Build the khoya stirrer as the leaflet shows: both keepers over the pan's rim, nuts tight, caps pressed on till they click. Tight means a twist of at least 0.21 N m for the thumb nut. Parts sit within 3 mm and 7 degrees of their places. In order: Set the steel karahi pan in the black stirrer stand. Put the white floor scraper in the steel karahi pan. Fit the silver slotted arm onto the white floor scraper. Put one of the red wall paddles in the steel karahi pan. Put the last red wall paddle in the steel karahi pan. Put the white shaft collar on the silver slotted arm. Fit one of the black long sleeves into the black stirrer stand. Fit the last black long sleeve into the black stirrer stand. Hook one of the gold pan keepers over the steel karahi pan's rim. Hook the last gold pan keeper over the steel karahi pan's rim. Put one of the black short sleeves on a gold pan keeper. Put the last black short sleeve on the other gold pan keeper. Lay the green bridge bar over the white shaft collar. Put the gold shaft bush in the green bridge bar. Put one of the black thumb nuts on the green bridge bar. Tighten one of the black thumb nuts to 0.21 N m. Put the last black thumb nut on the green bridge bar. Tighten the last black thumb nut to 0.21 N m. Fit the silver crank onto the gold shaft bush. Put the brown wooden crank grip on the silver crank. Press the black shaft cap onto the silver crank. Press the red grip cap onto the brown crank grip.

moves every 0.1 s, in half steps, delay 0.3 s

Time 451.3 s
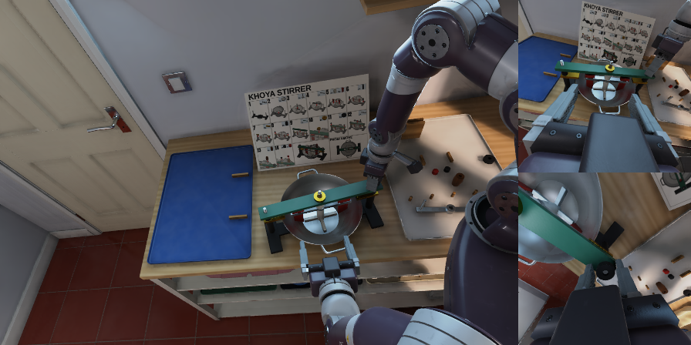C553 R552697375500600500541500591040e562572360 L510680325494540592600500506094e531592255

R501496498500400500500
R502498497502400501500
R502498497502400501500
R502496497500400500500
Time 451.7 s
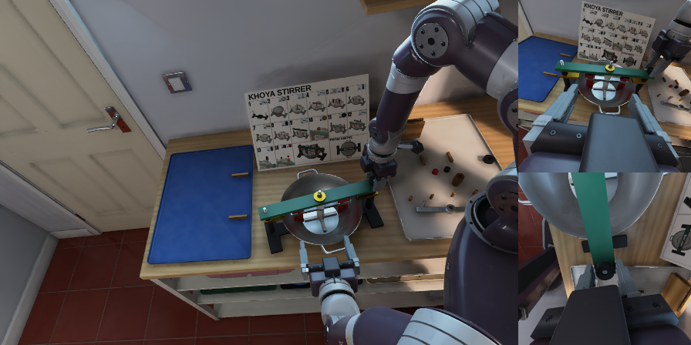C553 R552697375500600500469500595040e561572360 L510680325494540592600500506094e531592255

R502498497500400500500
R501498498500400500500
R501498498500402500500
R501498498502420501500
